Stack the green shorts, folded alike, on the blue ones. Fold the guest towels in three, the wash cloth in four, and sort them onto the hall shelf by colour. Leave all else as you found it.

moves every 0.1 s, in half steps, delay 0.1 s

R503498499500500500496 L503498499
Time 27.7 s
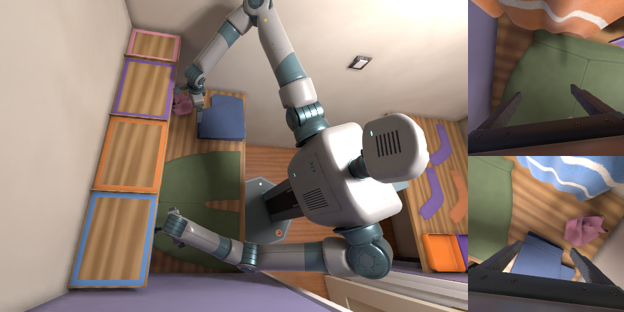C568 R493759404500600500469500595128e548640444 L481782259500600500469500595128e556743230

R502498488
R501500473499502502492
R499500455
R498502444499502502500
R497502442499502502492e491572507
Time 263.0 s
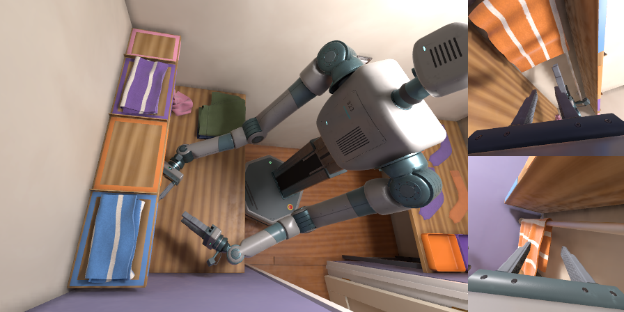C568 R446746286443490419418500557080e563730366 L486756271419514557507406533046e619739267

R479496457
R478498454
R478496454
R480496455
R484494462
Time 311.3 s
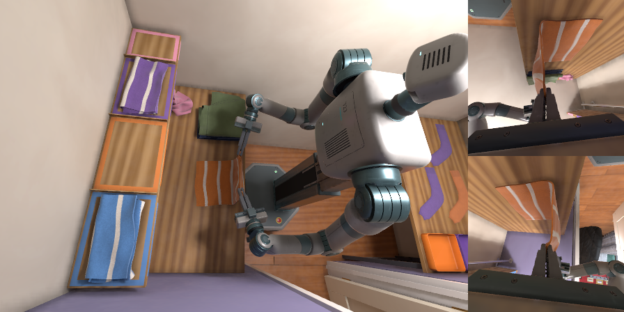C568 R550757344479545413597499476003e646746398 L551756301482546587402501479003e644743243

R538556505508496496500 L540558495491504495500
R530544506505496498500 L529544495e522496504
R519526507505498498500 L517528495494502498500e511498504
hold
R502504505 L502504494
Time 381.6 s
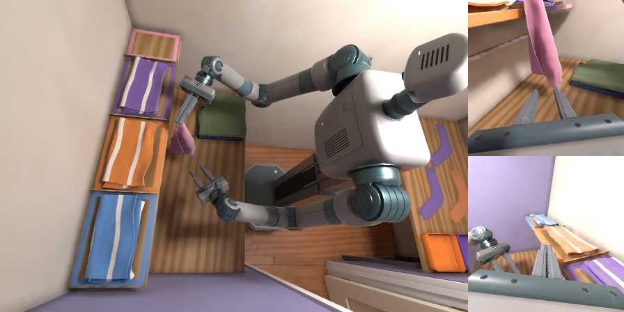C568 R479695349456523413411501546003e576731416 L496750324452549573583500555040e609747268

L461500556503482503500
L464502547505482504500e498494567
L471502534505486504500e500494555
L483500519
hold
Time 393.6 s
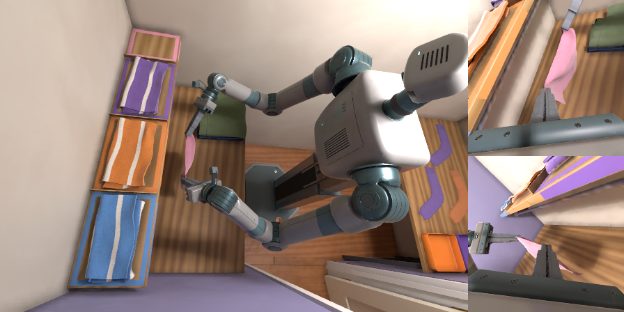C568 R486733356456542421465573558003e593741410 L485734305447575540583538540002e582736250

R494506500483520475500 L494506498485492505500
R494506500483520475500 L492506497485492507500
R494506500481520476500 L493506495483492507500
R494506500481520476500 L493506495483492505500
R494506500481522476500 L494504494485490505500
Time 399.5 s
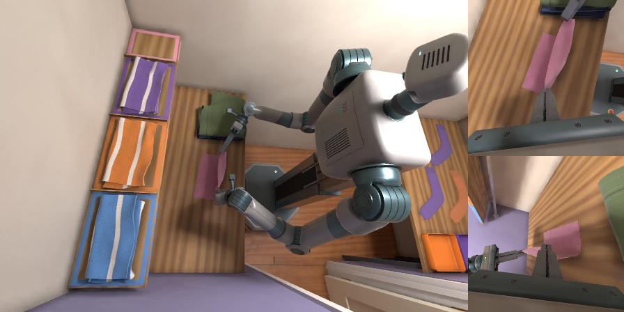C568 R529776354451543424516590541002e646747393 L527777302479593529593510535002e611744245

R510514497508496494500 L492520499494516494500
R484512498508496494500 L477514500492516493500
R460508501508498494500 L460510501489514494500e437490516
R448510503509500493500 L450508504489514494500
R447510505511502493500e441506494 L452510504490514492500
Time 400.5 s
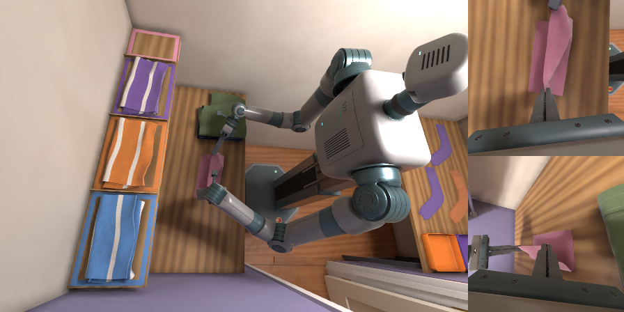C568 R518784354458558431523581554002e632748393 L513787302496598519599502511002e588738248

R470532502513502494500 L470532502494514494500
R473534503511504493500 L472532501493512495500
R477538505511504493500 L477536500493512495500
R477540505513502494500 L481536500493512495500
R482536502511502493500 L485532501495510496500
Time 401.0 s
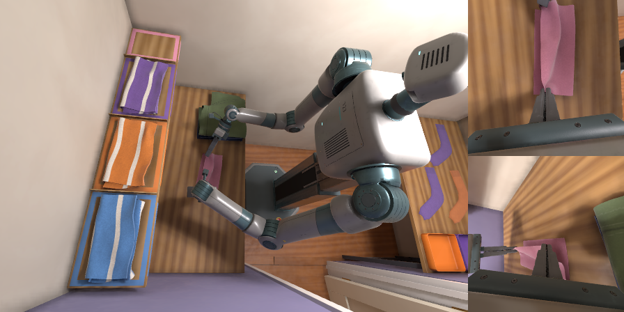C568 R511792354460567437528574561002e623748393 L506794303503599513600497500002e578735252

R487528502508502494500 L489526502497508497500
R494516500
L498504499
R502500501502500501500
hold
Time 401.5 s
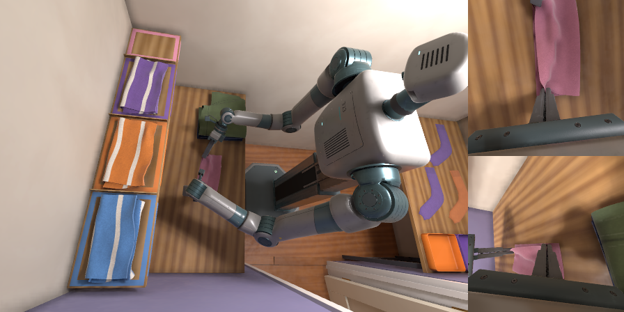C568 R508798354462572441531570565002e619748392 L503800303506599511600495494002e574733254

hold
hold
hold
R500498500
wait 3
R499498502500500500515 L500500500500500500515
R499498504501500498512 L496500499500500500513
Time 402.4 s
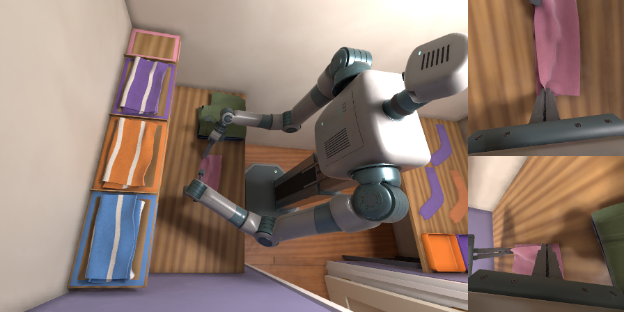C568 R508798354462572442531569565002e619748392 L503800303506599511600495494002e574733254

R500498506 L492502497
R499498508501500498505 L492502497501500498507
R499498508 L492502497
R499496508 L492500497499500497507
R500492513504500499500 L490498499
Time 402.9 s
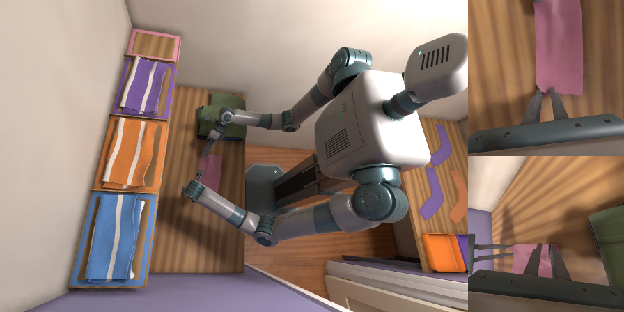C568 R507798356463572442532569565022e618747393 L501801302507599511600494494022e572732255

R500486519506498500503 L485494499
R500478525508494503500 L477490498
R501474528509490503500 L472486496502500501504
R500470523511490504500 L476484496
R499468515513492505504 L487482495505496504500
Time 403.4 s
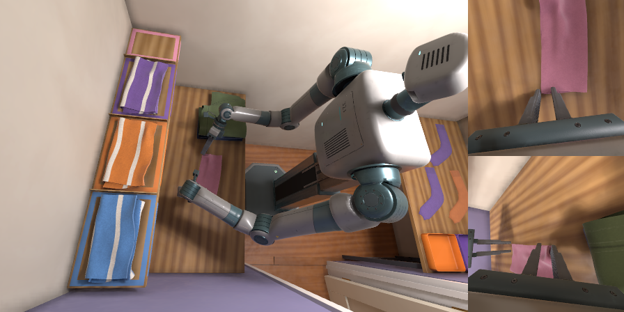C568 R507795360464575444529566569025e617747396 L497800302508599511600493494027e568730256

R502466505515494505500e494500500 L496478492507494505500
R504466499517496506503 L502472488511490506505
R507466498516496508500 L505466487511490506500
R508468496516496508500 L503462484513490507500
R508466494516494508500 L502456484513490505500
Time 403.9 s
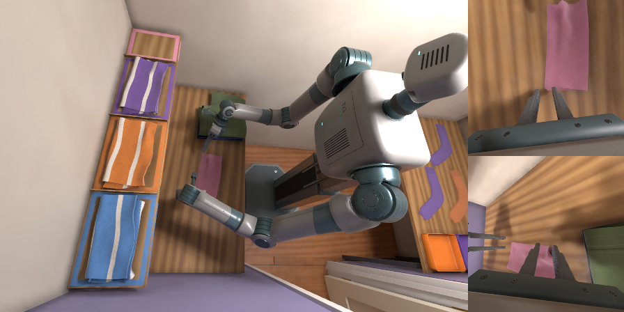C568 R507788362463579452523558578032e616747397 L495794300504599517600496499032e570731252

R509466493517496506504 L503454480513490505503
R509472493513496505500 L505456480509492503500e517506481
R509478493509498505500 L507464486508494503500
R506488496505498504500 L507478492
hold
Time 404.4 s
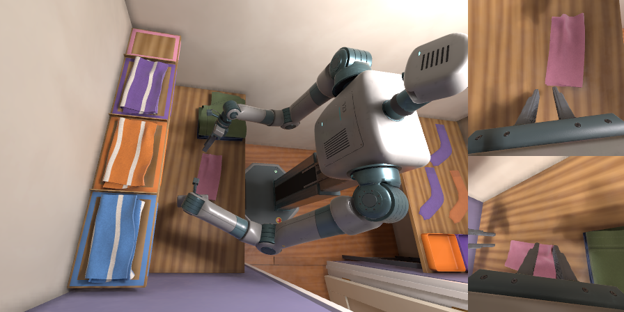C568 R508782361460583460518550585036e617747397 L495786296499597525600500505035e575732247

hold
hold
hold
R503502491505498498500 L499496497501494503504
R505508479510498495505 L496494492501488503503
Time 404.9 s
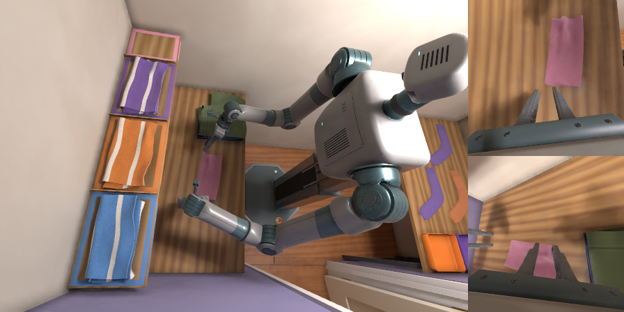C568 R509781360460583461517549585036e618747396 L496784295499597526600500506035e575732246

R510516461516496491500 L492494487504480501500
R512522449521496488500 L488492481504474501500
R512524443524496487500 L486492480504470501500
R512524441526496488500 L484490479504468501503
R514524443526494488500 L484490479506468502500
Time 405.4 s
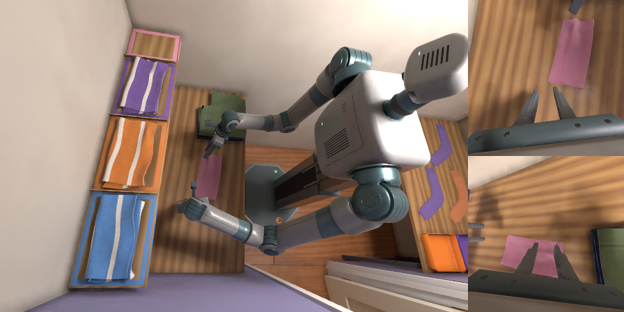C568 R510785352466589471518537591041e613747390 L494783292493596527598501522038e578733246

R512524443526494488505 L484490479506468502500
R511522445524494485500 L485490478504468501500
R511520445524496485500 L485490478504468501504
R510520446524496487500 L485490478504468501500
R512518449523494489500e454482462 L486490480504470501500
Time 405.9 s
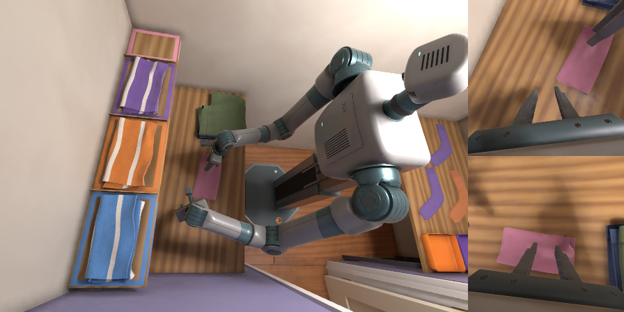C568 R512791339477597488517516597046e605745378 L489781287485595528589500546045e580735246

R510512465515496493500e456486493 L491492488503478503500
R503502484508498496503e460490522
R502500501e466496537 L502498501
R503502497503498499497e470494525 L500496500500496500500
R505506487506498496500 L496494494500492500500
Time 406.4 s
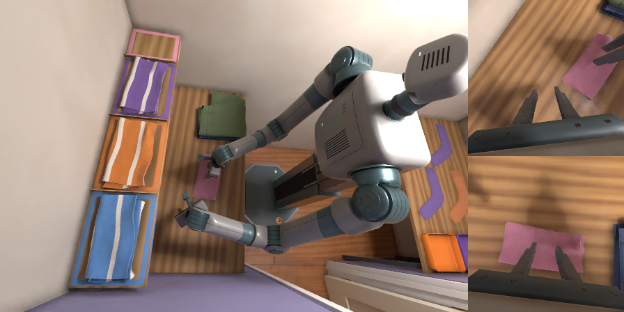C568 R514793331483598499515504599049e596742377 L487780284479594528581500559045e582736247

R505504485506498496500 L496494494500490500500
R506502489
hold
R502498501500500500500 L502498501500500500500
hold
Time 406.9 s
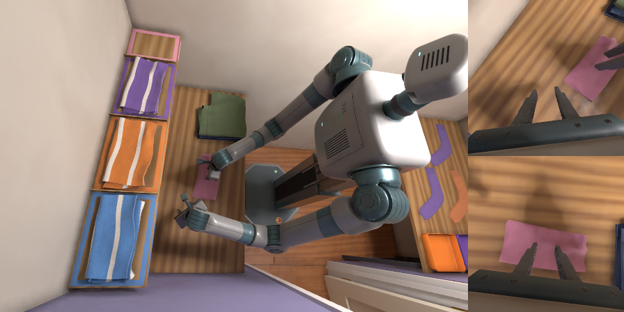C568 R514794329485599502514500599046e593741377 L486780283478594527578500563045e582736247

hold
hold
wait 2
L503496503
L502496505
hold
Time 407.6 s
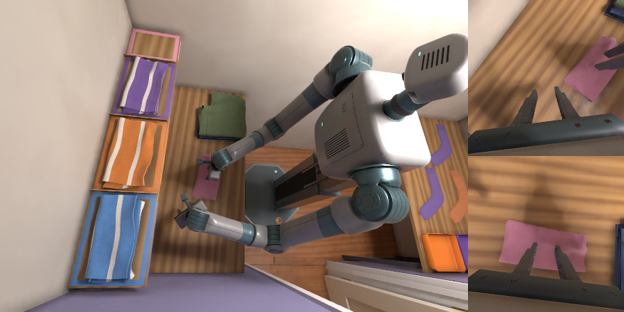C568 R514794329485599502514500599046e593741376 L486780283478594527578500562045e582736247

hold
hold
R502502501
R502508501
R504516501
R504522501
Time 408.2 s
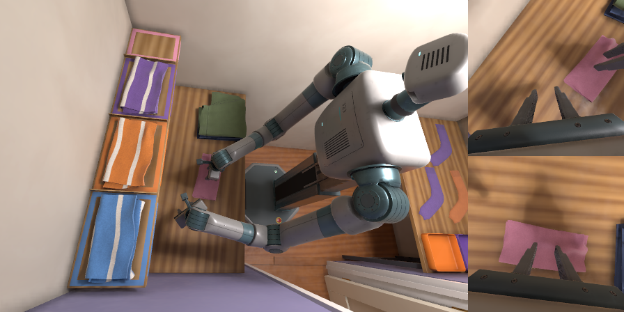C568 R514795329485599502514500599046e593741376 L486780283478594527578500562045e582736247

R504524501
R503524503
R503520503
R503514503
R504508501
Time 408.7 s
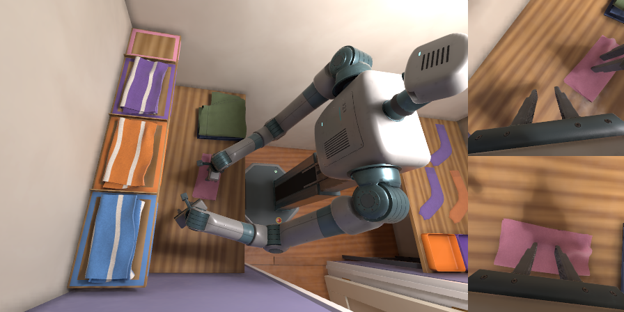C568 R514800329485599502514500599046e594742377 L486780283478594527578500562045e582736247

hold
hold
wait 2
R501500503
R501504503
R501506503
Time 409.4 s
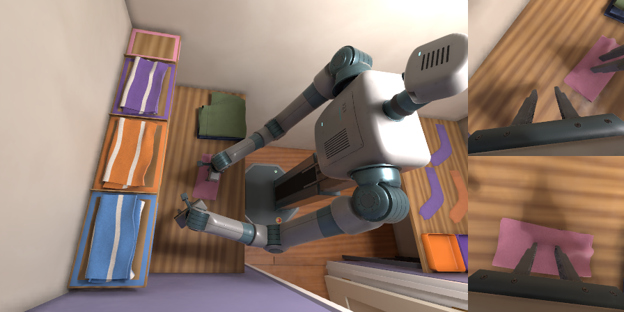C568 R515802329485599502514500599046e595742377 L486780283478594527578500562045e582736247

R502506501
R502506501
R502506501
R502508501
R501508503500500500490
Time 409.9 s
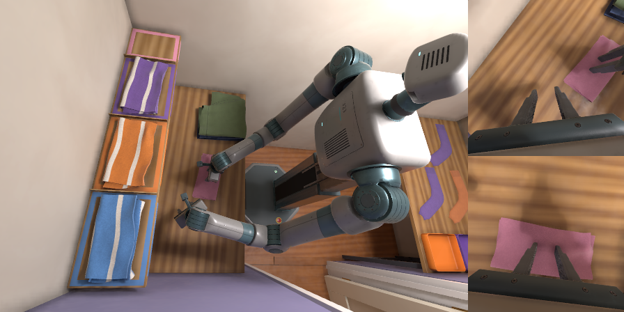C568 R515803329485599502514500599046e595742377 L486780283478594527578500562045e582736247

R501506503500500500490 L502498501
R501506503500500500497
R503506503500500500503
R503506503500500500494
hold
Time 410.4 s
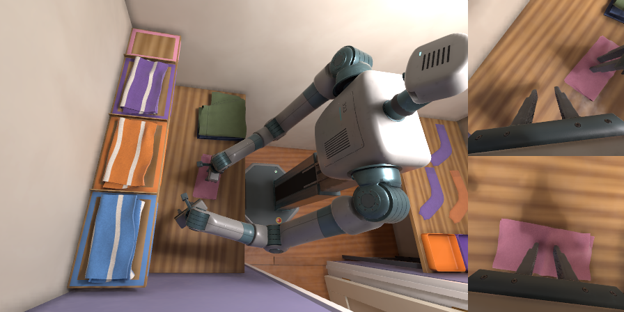C568 R514803329485599502514500599039e595742376 L487780283478594527578500562045e582736247

R503504503
hold
R503506503500500500494
hold
R503504503500500500492
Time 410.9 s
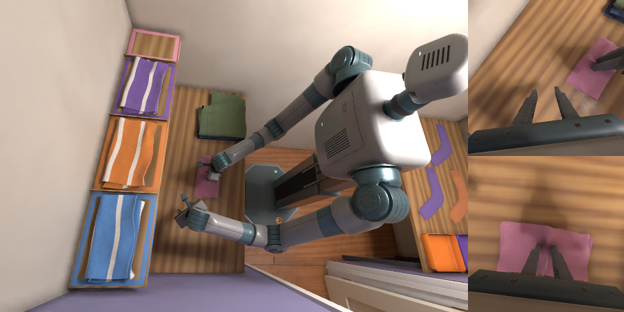C568 R514803329485599502514500599028e595742377 L486780283478594527578500562045e582736247

hold
R503506503500500500495
hold
R503506503500500500493
hold
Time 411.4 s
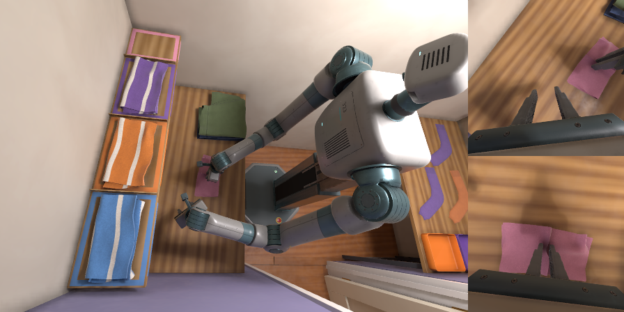C568 R514803329484599502514500599017e595742377 L487780283478594527578500562045e582736247

R503506503500500500496
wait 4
R505504504
hold
R503506503
hold
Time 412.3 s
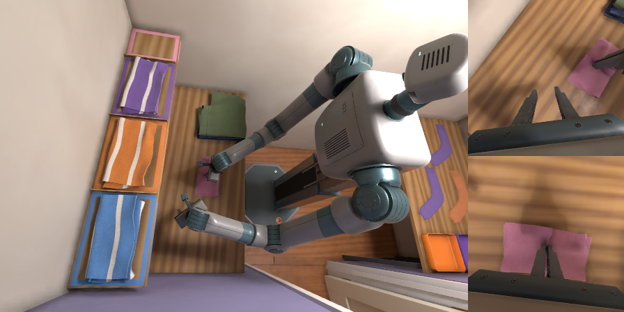C568 R514803329484599502514500599006e595742377 L486779283478594527578500562045e582736247

hold
hold
hold
hold
hold
hold
hold
R503504503
hold
R503506503
hold
hold
hold
hold
hold
hold
hold
R503504503
hold
R503506503
hold
hold
hold
hold
hold
hold
hold
hold
hold
R503504503
hold
R503506503
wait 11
R503504503
hold
R503506503
hold
hold
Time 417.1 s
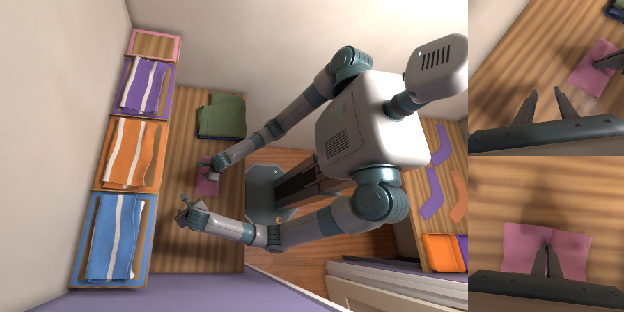C568 R514803329484599502514500599006e595742376 L487779283478594527578500562045e582736247

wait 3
R503492503
R503478503500502500500
R499456504501502503500
R497440503501502504495
R496434505500502506500
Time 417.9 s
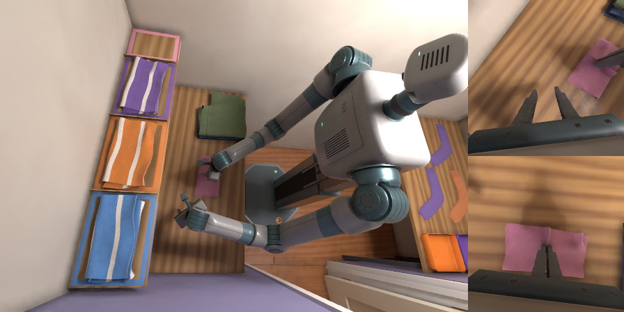C568 R514800329484599502515500599004e595742376 L486780283479594527578500562045e582736247

R498434506500502506500
R497438508500504506500
R495442507501506509500
R492442512500510513500
R488442517498512516500
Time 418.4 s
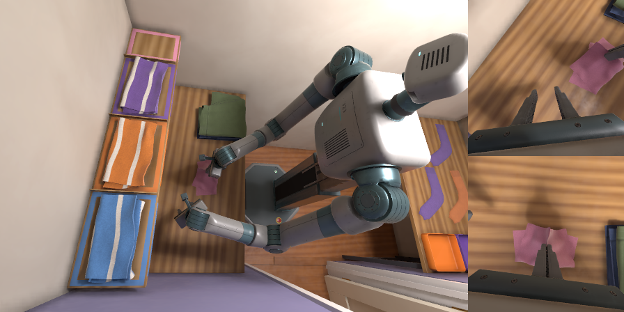C568 R513786330479598502517501599002e595742376 L486780283479594527578500562045e582736247

R482442526498514518500
R477446534498516518500
R473448541498516518500
R469448546497516520500e495502526
R469450553497516520500
